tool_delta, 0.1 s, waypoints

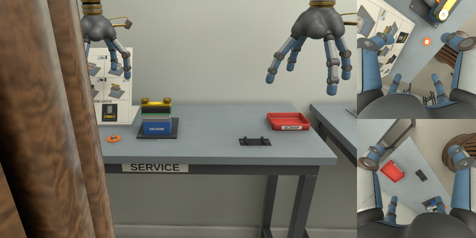R 358 227 741, 0 100 0, -100 0 -9, 195, tips 0 -110 179, 109 0 179, 0 109 179, -109 0 179. L -260 243 884, 0 100 0, 97 0 -26, 157, tips 0 91 179, 86 0 179, 0 -86 179, -86 0 179. Base. Camera 465, -1 43 90, 100 2 0

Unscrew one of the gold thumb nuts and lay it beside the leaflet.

R500500500500500500500t500500500m500500500 L502508501500500510490t500495500i492500500m500508500r508500500 B500500500
